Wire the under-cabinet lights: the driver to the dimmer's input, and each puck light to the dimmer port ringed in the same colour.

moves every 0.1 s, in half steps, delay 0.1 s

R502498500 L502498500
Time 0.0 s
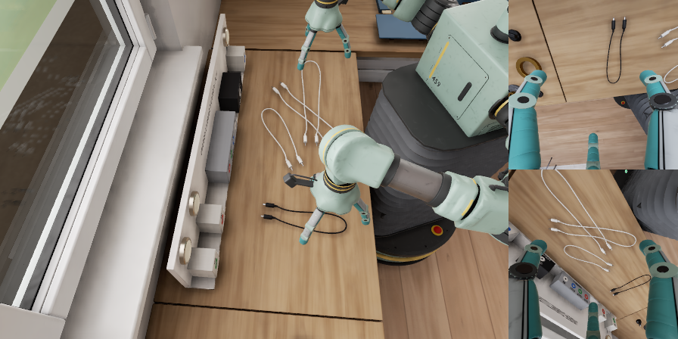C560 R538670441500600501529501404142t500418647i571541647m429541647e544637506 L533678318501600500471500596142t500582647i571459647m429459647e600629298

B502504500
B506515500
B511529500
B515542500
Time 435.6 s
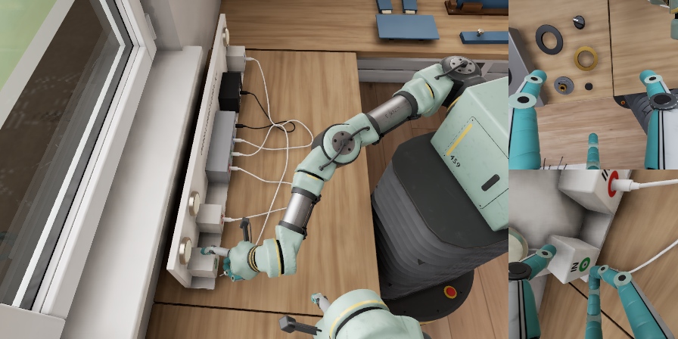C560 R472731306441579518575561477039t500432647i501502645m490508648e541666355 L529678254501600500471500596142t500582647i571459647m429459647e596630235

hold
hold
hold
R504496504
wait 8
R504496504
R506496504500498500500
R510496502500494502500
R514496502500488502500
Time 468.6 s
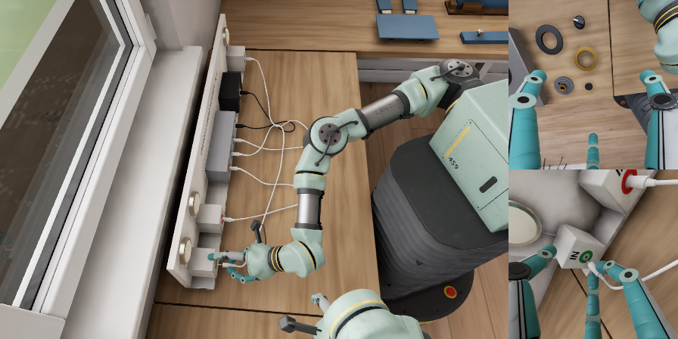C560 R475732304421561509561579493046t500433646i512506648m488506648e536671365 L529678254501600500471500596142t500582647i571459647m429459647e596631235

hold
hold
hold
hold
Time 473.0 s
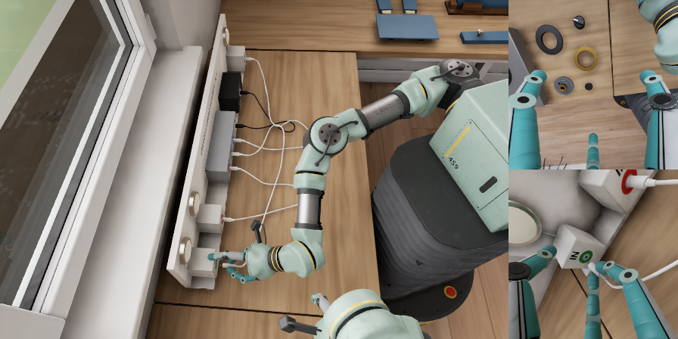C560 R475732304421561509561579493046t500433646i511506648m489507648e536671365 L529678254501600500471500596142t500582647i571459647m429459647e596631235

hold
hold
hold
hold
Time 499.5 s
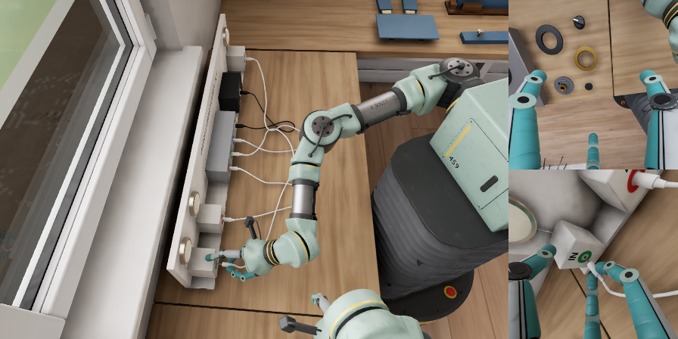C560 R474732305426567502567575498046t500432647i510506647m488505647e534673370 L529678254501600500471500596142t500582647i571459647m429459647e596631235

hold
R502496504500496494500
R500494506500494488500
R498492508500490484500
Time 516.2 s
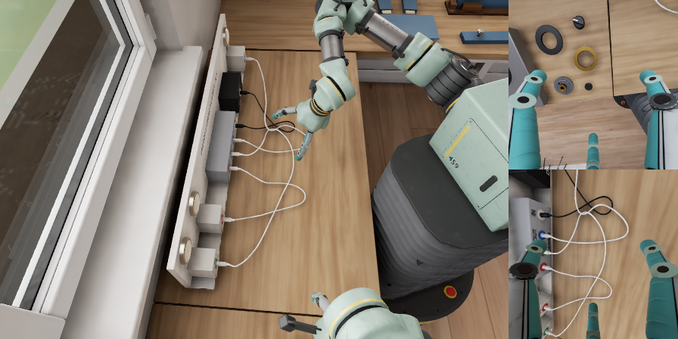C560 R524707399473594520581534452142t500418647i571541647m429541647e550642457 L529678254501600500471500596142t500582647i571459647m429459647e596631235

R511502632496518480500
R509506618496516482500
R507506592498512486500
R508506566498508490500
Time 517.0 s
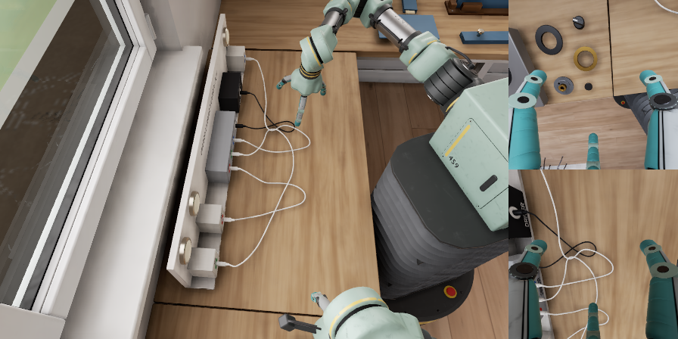C560 R527709429490598519578519441142t500418647i571541647m429541647e570654478 L529678254501600500471501596142t500582647i571459647m429459647e596631235

hold
hold
hold
R504496498
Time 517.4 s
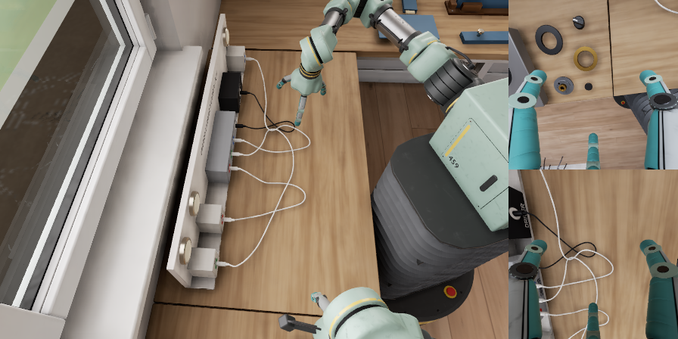C560 R527709429491598519578519441142t500418647i571541647m429541647e570654478 L529678254501600500471501596142t500582647i571459647m429459647e596631235

hold
hold
R502496498
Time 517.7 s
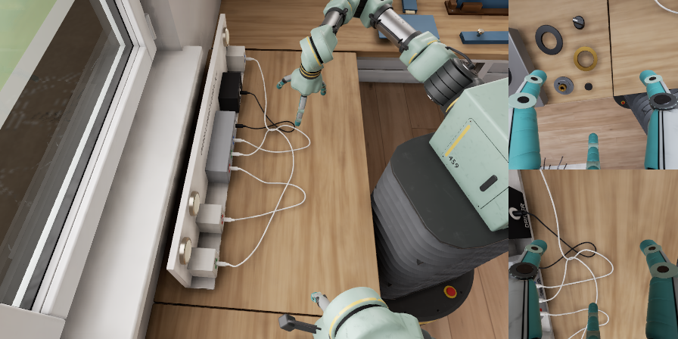C560 R527709429491598519578519441142t500418647i571541647m429541647e570654478 L529678254501600500471501596142t500582647i571459647m429459647e596631235

hold
hold
hold
hold
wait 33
done
